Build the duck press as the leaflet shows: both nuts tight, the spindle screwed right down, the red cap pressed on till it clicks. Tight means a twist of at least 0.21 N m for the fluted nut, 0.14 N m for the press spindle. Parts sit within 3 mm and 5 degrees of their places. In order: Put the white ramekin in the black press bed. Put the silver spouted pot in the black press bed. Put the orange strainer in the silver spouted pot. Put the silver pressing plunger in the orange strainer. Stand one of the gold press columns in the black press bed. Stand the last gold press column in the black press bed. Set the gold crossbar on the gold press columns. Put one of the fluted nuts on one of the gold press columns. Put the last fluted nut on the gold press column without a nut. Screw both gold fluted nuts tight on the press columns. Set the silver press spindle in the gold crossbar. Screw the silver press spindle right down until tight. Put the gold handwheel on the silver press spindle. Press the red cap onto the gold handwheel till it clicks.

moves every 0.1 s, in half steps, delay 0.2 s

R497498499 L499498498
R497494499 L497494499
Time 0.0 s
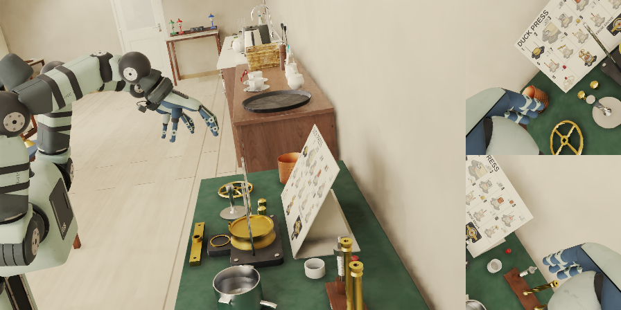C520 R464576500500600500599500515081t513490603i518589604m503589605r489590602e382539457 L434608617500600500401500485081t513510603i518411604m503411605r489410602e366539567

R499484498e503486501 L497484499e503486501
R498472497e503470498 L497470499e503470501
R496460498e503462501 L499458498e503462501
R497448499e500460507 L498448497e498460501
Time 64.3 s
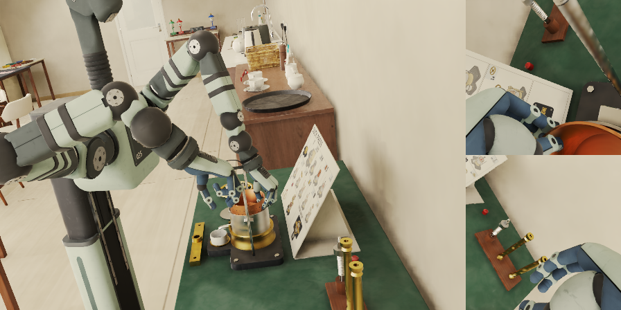C520 R479594443500600500598500522019t513523604i520555605m505555605r492534555e391553432 L499653549482598510416479550000t513468604i519459605m505458605r491464547e472536579

hold
hold
L497502502
L498496504
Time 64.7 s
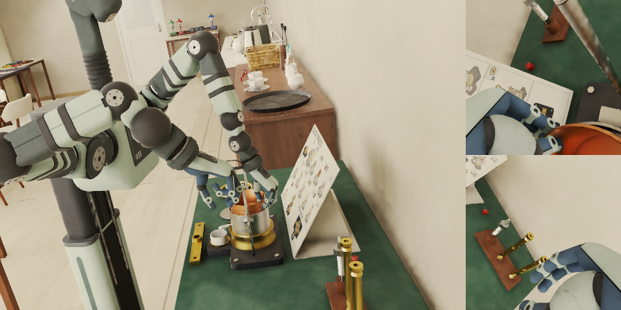C520 R479594443500600500598500522019t513523604i520555605m505555605r492534555e391553432 L499653549482598509416479550000t513468604i520460605m505458605r491464547e472536579

hold
L498496501
hold
hold
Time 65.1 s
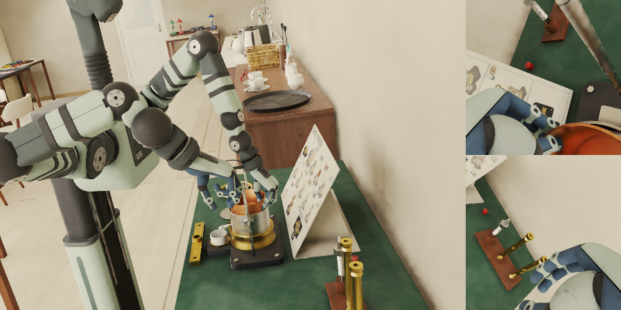C520 R480594442500600500598500522019t513523604i520555605m505555605r492534555e391553432 L499653549481598510416479550000t513467604i520459605m505458605r491464547e471535580

Lt507462474i494518490m498517489
Lt506468481i495515493m498513492r500499499
Lt504475487i496511495m499510495
Lt503482493i497508497m499506497
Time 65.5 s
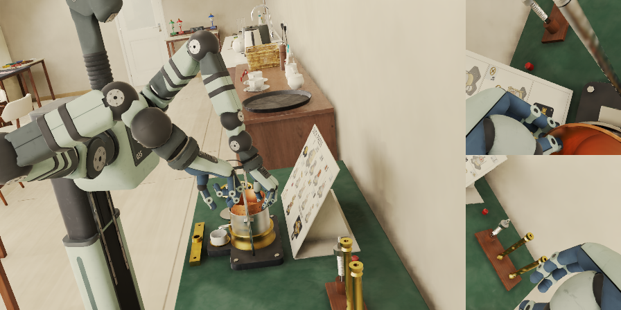C520 R480594442500600500598500522019t513523604i520555605m505555605r492534555e391553432 L499653549481598510416479550000t513467604i520459605m505458605r491464547e471535579

Lt502488496i499506498m500503499
Lt502491497i501505498m501502499
Lt502492497i500504498m500501499r500500501
Lt501493498i500502499r500501502
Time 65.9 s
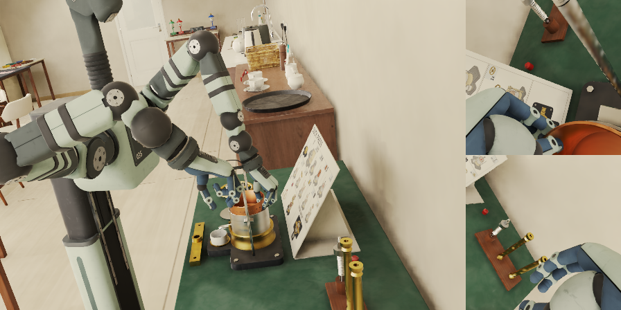C520 R480594443500600500598500522019t513523604i520555605m505555605r492534555e391553432 L499653549481598510416478550000t513469605i519458606m505457605r491463546e471535580

Lt500494498i500501500m500501500
Lt500495498r500501503
Lt500495499r500501503
Lt500496499i499501500m500500499r500501503
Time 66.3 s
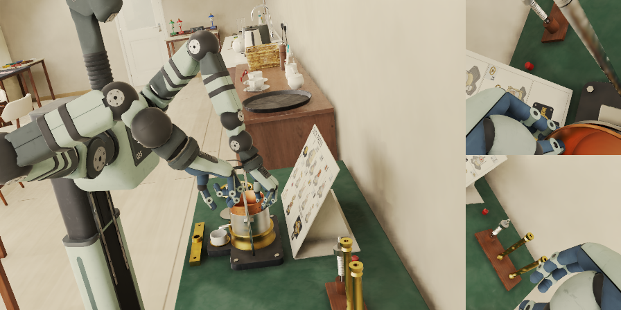C520 R480594442500600500598500522019t513523604i520555605m505555605r492534555e391553432 L499652549481598510416478550000t513470605i520458606m505457606r491464548e471535579

L498500504499500498500t500498500i500501500m500500499r500501500
Lt500500499i500501500m500501500r500499498
Lt500501500i501500500m500500501
Lt500501500i500499500m500499500
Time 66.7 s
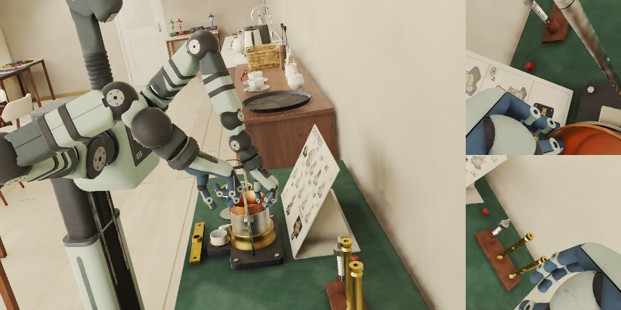C520 R480594442500600500598500522019t513523604i520555605m505555605r492534555e391553432 L499653549482598510416479550000t513470605i521457606m505456605r491465550e471535580

Lt500501500
Lt500502500i500498500m500498500
Lt500505500i500493500m500495500
Lt500508500i500486499m500490500r500501503
Lt500506500i500486499m500488500r500501504
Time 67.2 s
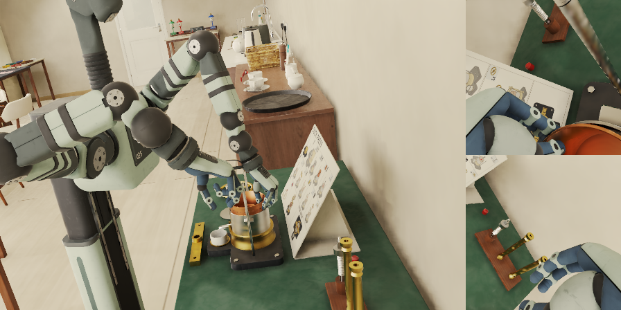C520 R480594442500600500598500522019t513523604i520555605m505555605r492534555e391553432 L499652549481598510416479550003t513472605i520457606m505455605r491464549e471535580

Lt500502500i499491499r500501504
Lt500499500i500498500m500498500r500501504
Lt500498500i500502500m500501500
L498486501m500502500
